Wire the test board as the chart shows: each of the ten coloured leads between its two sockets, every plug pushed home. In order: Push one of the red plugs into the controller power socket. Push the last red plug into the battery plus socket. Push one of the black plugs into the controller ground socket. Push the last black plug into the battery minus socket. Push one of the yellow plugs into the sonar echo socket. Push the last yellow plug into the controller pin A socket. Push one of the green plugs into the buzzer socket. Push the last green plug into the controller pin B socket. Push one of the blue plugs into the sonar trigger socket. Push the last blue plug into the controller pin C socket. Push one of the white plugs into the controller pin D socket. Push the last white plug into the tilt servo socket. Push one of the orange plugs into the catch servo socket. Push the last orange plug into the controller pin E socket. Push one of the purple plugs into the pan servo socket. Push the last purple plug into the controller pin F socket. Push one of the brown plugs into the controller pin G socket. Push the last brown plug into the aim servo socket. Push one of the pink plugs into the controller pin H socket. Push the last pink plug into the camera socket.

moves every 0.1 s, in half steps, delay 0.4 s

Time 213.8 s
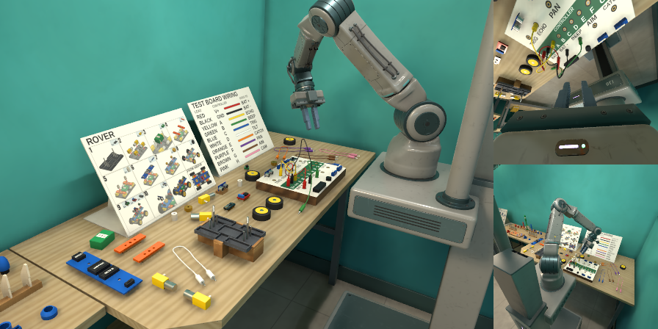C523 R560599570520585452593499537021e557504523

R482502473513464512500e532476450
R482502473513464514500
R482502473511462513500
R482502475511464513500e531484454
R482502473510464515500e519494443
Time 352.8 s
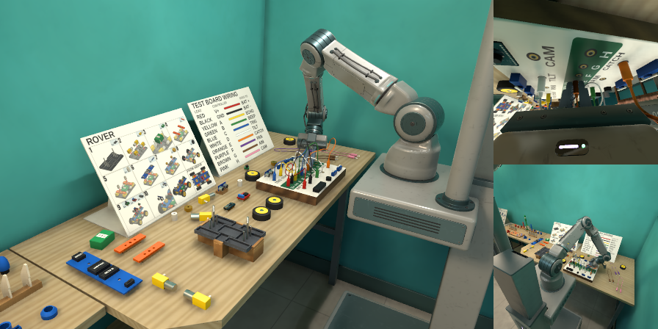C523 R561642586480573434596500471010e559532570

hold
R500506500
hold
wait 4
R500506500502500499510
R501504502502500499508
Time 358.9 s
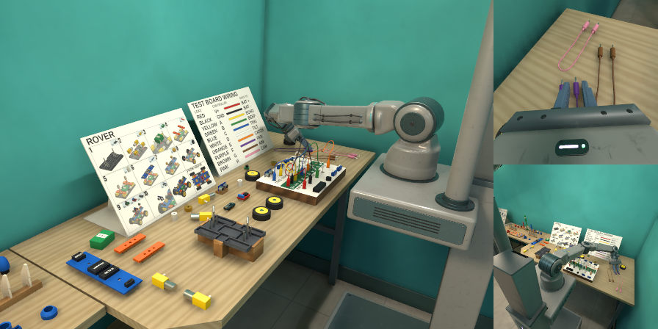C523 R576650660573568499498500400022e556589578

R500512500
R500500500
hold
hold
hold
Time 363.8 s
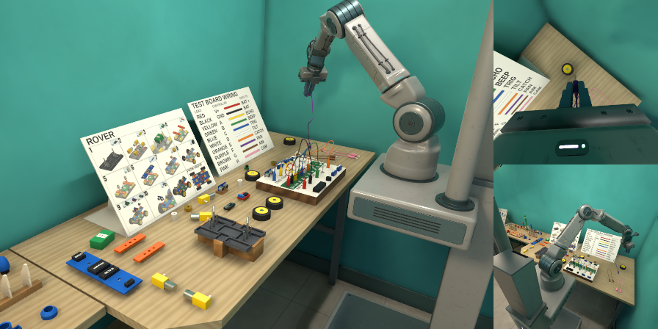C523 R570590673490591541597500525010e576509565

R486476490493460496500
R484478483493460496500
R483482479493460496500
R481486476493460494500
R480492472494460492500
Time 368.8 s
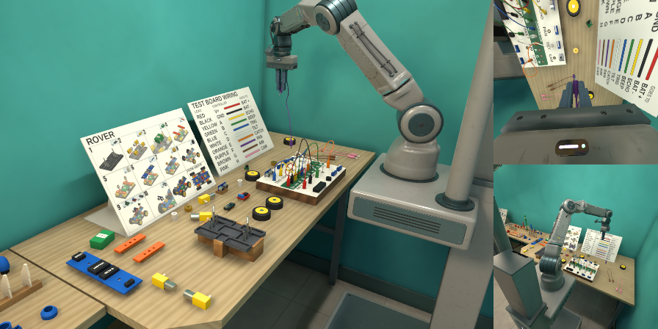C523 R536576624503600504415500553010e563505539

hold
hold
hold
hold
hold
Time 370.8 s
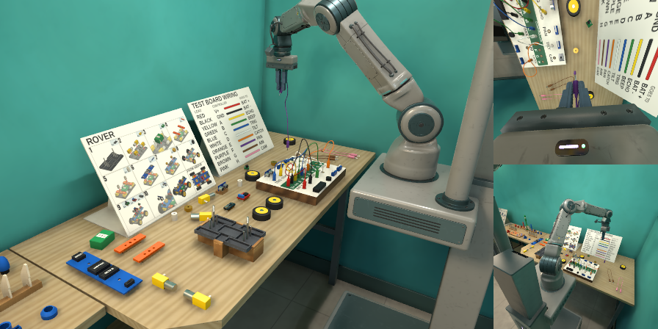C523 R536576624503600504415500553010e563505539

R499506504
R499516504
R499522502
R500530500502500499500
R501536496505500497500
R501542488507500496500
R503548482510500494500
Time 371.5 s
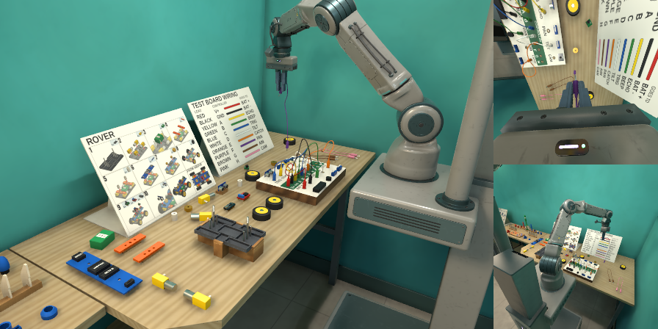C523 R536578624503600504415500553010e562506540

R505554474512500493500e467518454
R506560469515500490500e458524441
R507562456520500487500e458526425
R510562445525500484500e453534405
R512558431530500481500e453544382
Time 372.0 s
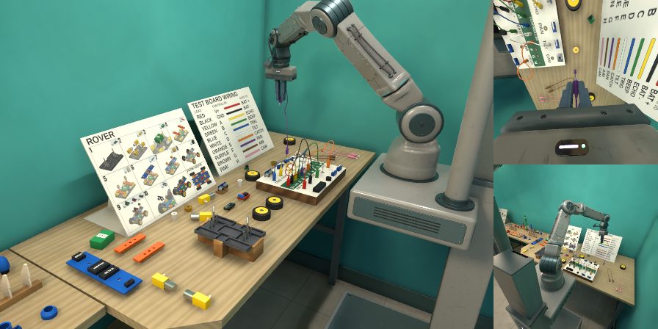C523 R536588623505599509415500553010e559507537

R512554423532500480500e455554366
R514550417535500478500e456580352
R515548419535500478500e463596350
R512550424532500480500e476602363
R513554435527500482500e487598385
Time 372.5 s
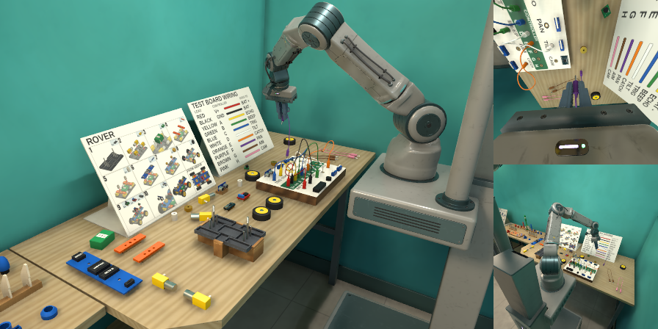C523 R538603611517595527415500553010e548515516

R512560447522500487500
R507564458515500490500
R505566474510500492500
R503566488
R501554496
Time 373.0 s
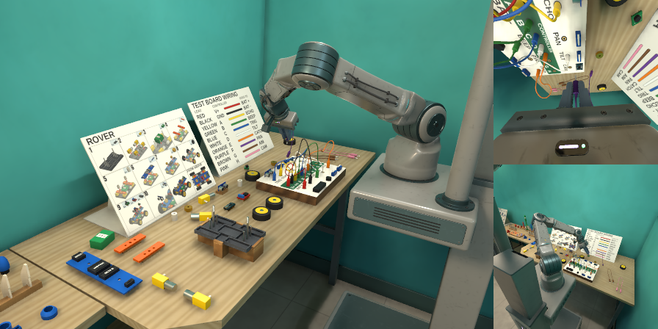C523 R541617591532579552415500553010e541537481

R500540500
R500524500
R500512500
R500504500
hold
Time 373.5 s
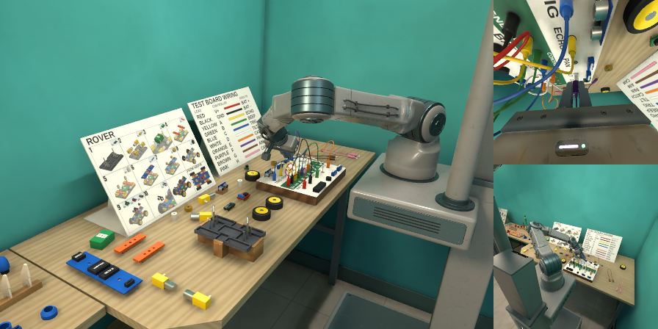C523 R542633585536573558415500553010e539553473

hold
hold
hold
hold
hold
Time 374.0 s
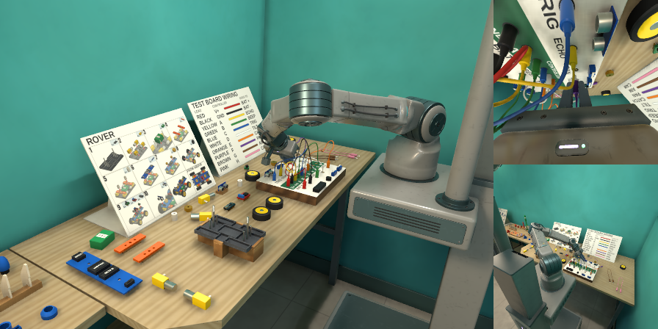C523 R542636585536573558415500553010e538555473

hold
hold
hold
hold
hold
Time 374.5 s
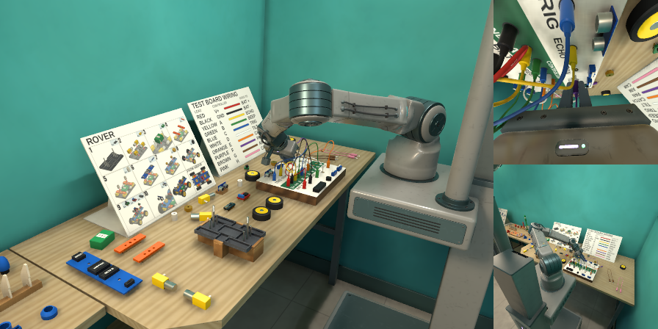C523 R542636585536573558415500553010e538555473

hold
hold
hold
hold
hold
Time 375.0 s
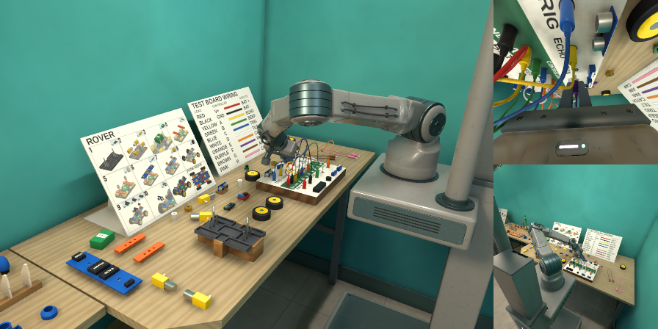C523 R542636585536573558415500553010e538555473

hold
hold
hold
hold
hold
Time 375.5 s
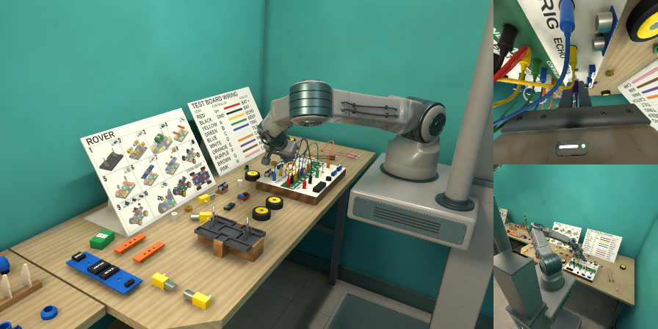C523 R542636585536573558415500553010e538555473

hold
hold
hold
hold
hold
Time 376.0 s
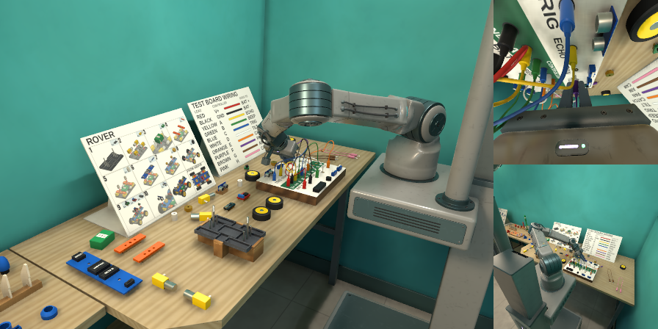C523 R542636585536573558415500553010e538555473

hold
hold
hold
hold
hold
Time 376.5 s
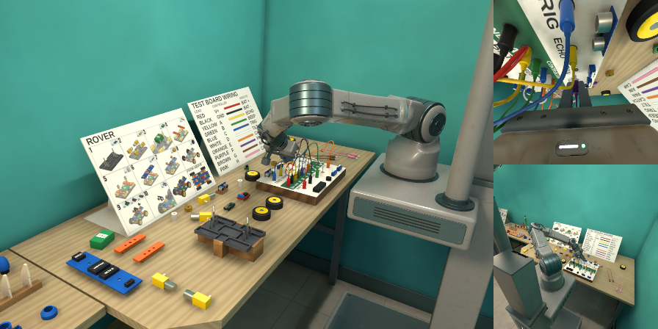C523 R542636585536573558415500553010e538555473

hold
R500504500
R498508499
R498512499
R498512499
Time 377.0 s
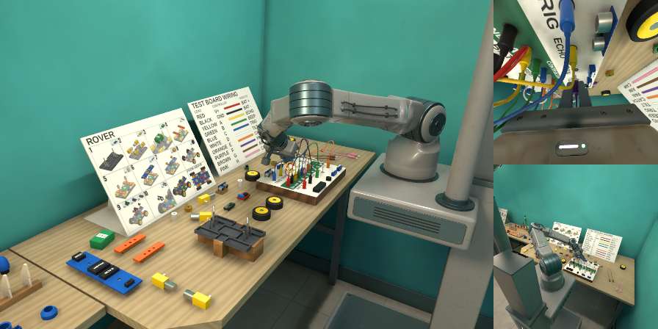C523 R542636585536573558415500553010e538555473

R500512500
R500512500
R500512500
R500510500
R499512502
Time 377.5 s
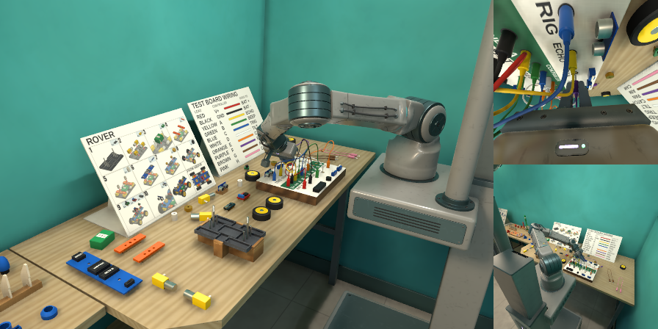C523 R542638585536573558415500553010e538556474

hold
R499506502
hold
hold
R499504502
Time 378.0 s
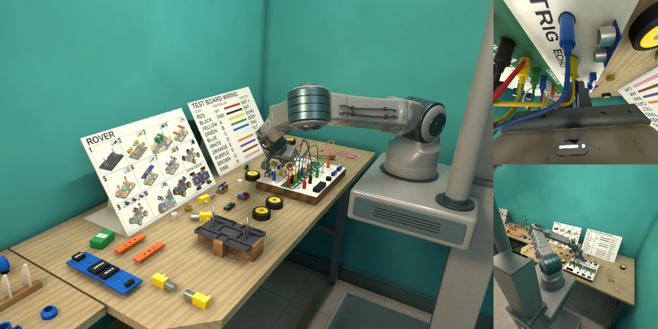C523 R542640584536573558415500553010e538558474

R499508502
R499512502
R499514502
R499516502
R499518502
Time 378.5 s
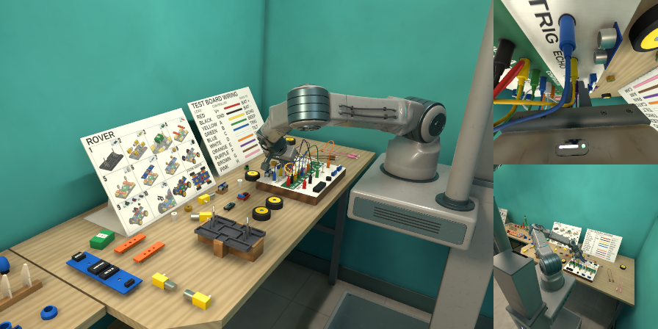C523 R542641584536573558415500553010e537558474

R499516502
R499512502
R499510502
R499508502
R499506502
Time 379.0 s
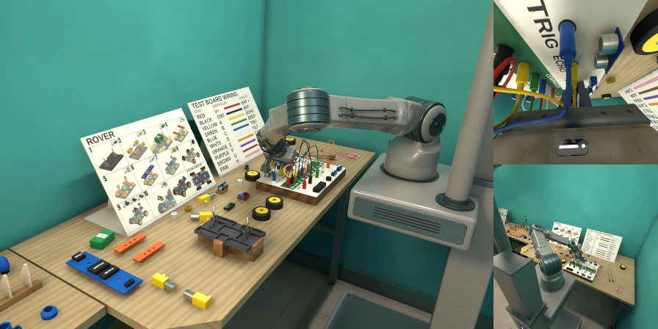C523 R542642584536573558415500553010e537559474

hold
hold
R500500500500500500500
hold
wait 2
R499502502500500500510
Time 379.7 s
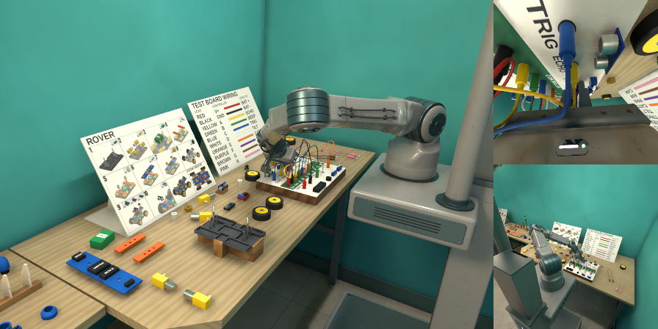C523 R542642584536573558415500553010e537559474

R499504502500500500508
R499504502
hold
R500498500
R497492495
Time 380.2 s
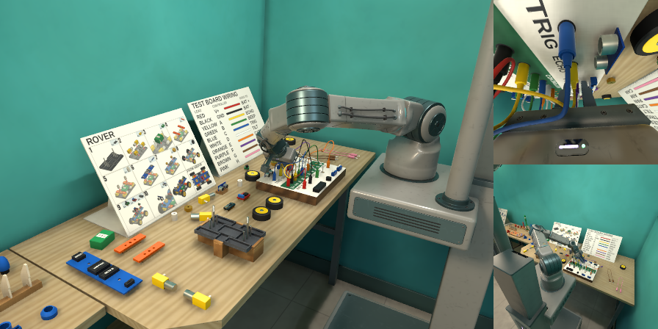C523 R542643585536573558415500553020e537559474

R493482488
R485468477
R482454473
R482440473499502502500
R485432477497506503504
R492428492493514504500
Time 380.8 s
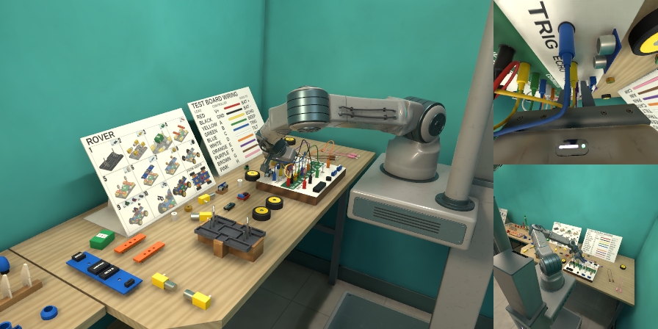C523 R541641583536573558415500553018e538558473

R498428506490520506500
R504432518487528509500
R508436523486532513500
R508436525486534515500
R508436525486536515500e494458561
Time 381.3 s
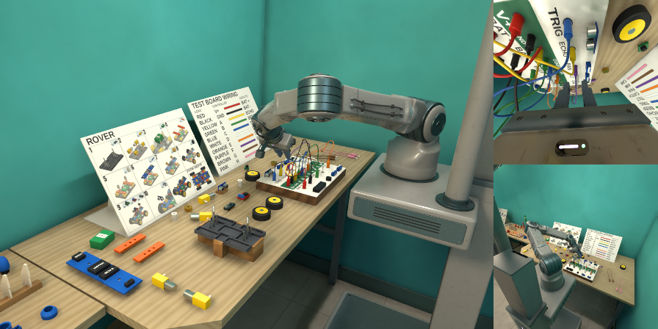C523 R537626578537575555417500556022e542549468

R508438525488536515500
R506438524488536515500
R506436524489534518500
R507438527491534518500
R507442527493534519500
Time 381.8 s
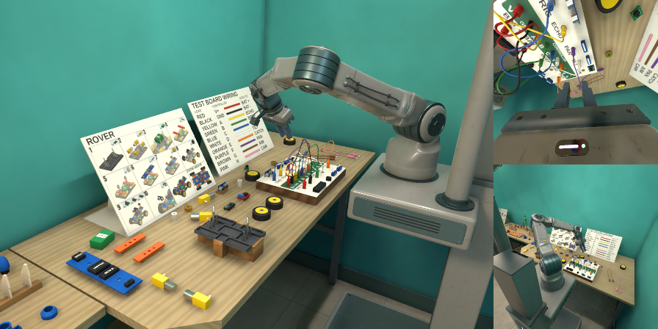C523 R539607584541586532439500579022e541534485

R508446531493536519500
R511456538492534521500
R512472547495534519500
R514486555497534520500e501492568
R515496560497534520500
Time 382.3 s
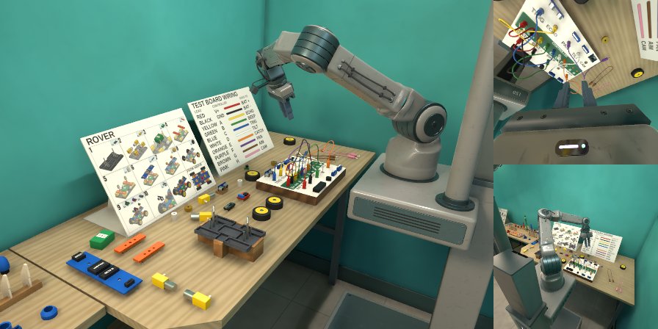C523 R541593590535593515462499593022e543525497

R516500564499534520500
R517504562501534521500
R515516554503534521500
R513528545503534521500
R509544536503534519500
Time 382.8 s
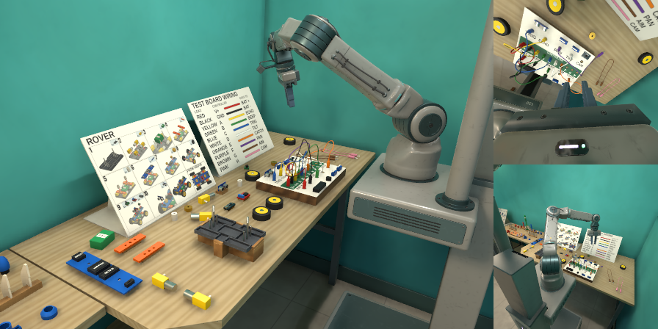C523 R544586602520598502492499600022e544521514

R507554529505534520500e493518525
R505562522508534519500
R505564522509534519500
R505566522509534519500
R506566522511534520500
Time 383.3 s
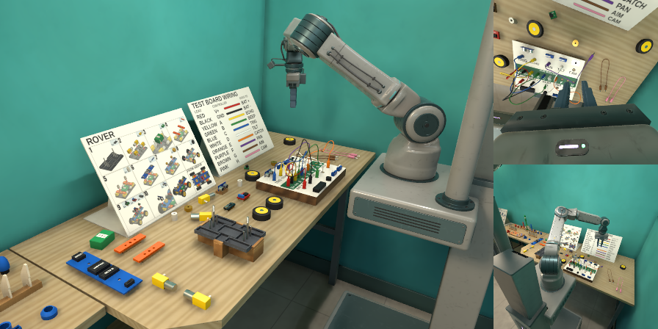C523 R547592615502600499522500597022e545521528

R505566520512534518500e487524509
R507564520512536516500e485528509
R507564520512536516500e486530507
R507566520515534514500
R505566520517534515500
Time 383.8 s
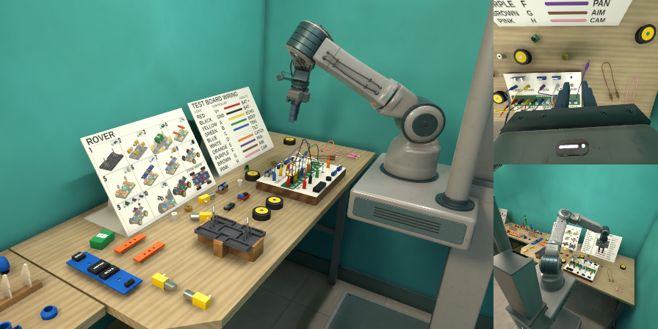C523 R548608621486599508551500586022e543525532

R505564522517534513500
R505564522517534513500
R505564520516530510500e479552503
R504566516513526507500
R502564515511518505500
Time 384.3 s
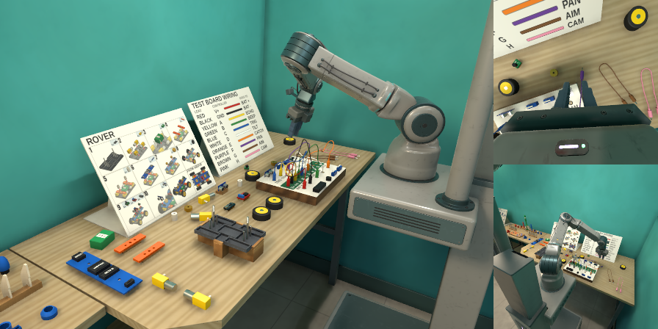C523 R550625626478594525575500567022e540533535

R501556513507512504500
R500544508
R499526504
R498514501
hold
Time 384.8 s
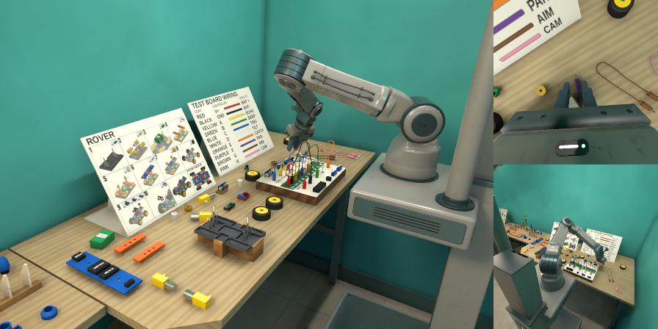C523 R551642631479588541589500546022e535545536

R500502500
hold
hold
R500500500500502500500
R501504498498504499500
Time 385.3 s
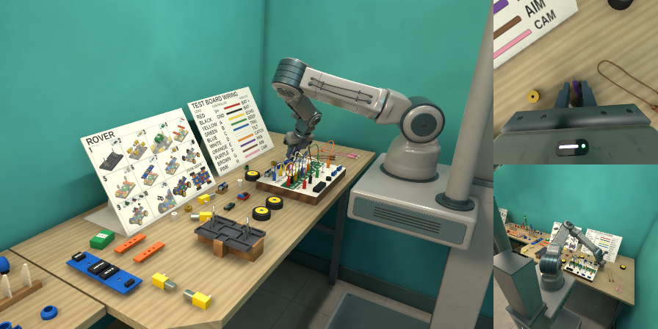C523 R550648632479588543590500544022e534551538

R501508498498506499500
R502512499
R500512500
R500512500
R500512500
R500512500
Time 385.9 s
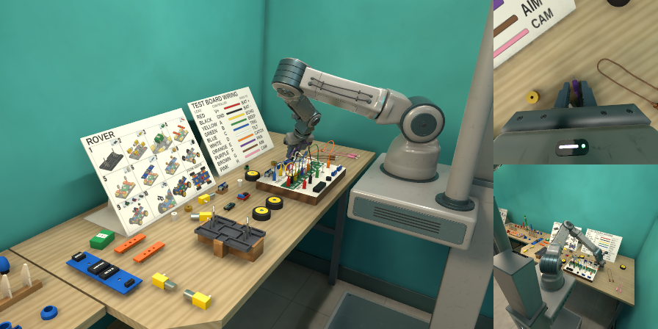C523 R551650632480588543591500541022e534551538

R500510500e496514499
R500510500e497512497
R500500500e501498502
hold
hold
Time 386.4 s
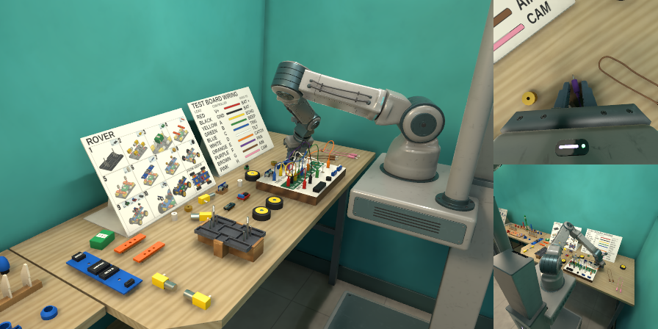C523 R551652632480588543591500541022e534553538

hold
hold
hold
R502500501501500498478
hold
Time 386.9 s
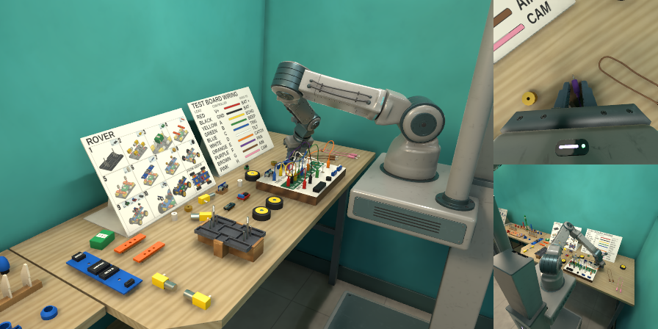C523 R550652632480588543591500541022e534553538

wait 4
R500496500
R500486500
R501474498498502499500
R501458498492504498500
R501446498485504494500
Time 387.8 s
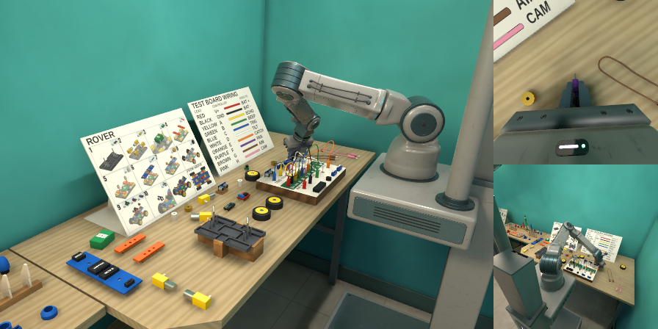C523 R551652632481588543591499541011e534553538

R502438499477506492500e522442510
R505436497472508488500e520456511
R507438498466510487500e516472517
R507440496464510486500e515486523
R508444494464510488500e513494528
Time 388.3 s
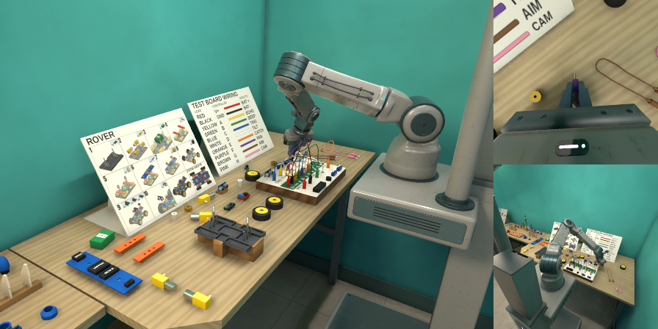C523 R551645632483591539592500540011e536544538

R508446492464510488500
R510450486464510488500
R513458483464512488500
R513464474463512490500
R514468471463512492500
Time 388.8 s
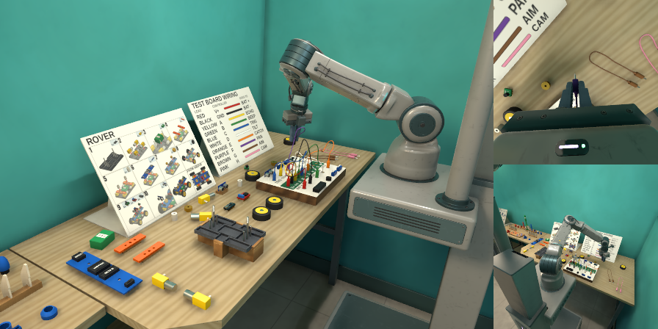C523 R553628630496599510595500531011e541537544

R514470471463514492500
R514472469463514492500
R514478464462514494500
R515486458464514497500
R519498451464516497500
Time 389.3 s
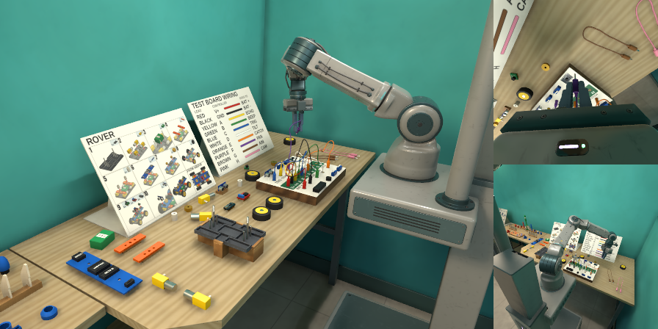C523 R556617625505598479598500522011e545537554

R521512445466518497500
R520526439468518498500e513502520
R519538437471516499500e512500518
R516552438477512500500e501512511
R513564441484510500500e489526501
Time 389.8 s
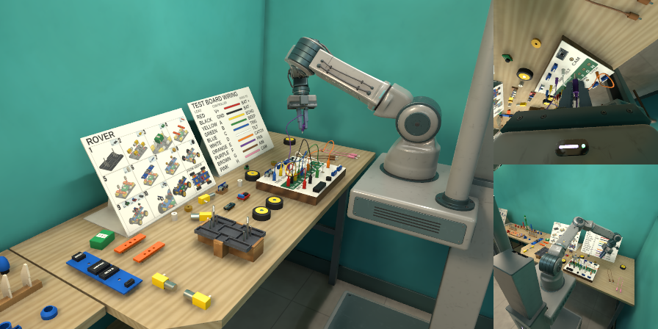C523 R560614616505587451599500510011e549538560

R510568445e483528493
R507560450e481524487
R502546459500500500500
R500532469
R502518484
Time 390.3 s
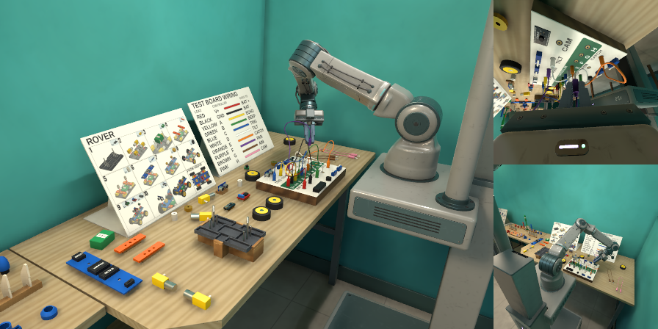C523 R564625600498574432600500497011e549541563

R500510492
hold
hold
hold
R500500500
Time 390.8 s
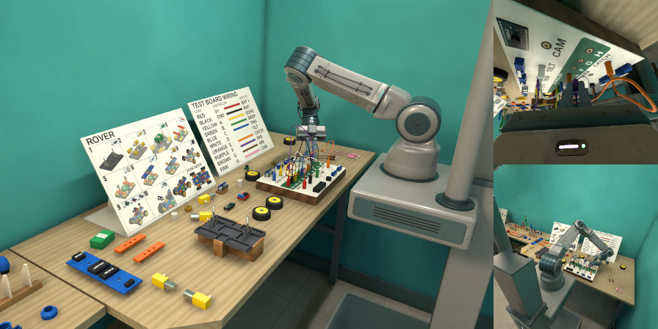C523 R565636591498573431600500496011e546545560

R500506500
R500510500
R498512499
R498512499
R500512500
R502510501
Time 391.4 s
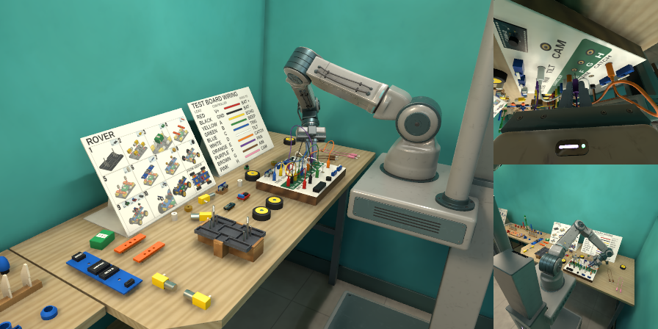C523 R565637591498573432600500497011e546545560

R499510502
R500512500
R500512500
R500508500
hold
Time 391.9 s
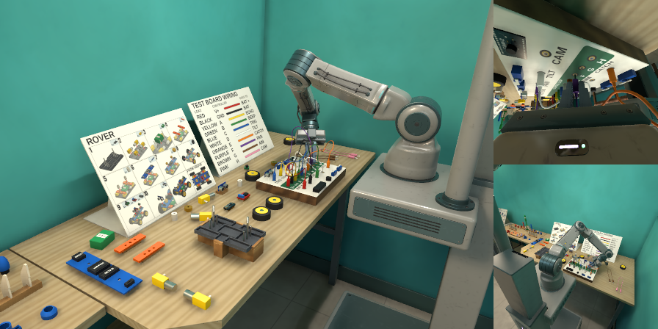C523 R565639591498573431600500496011e546547561

hold
R500508500
R500510500
R500514500
R500516500
R500518500
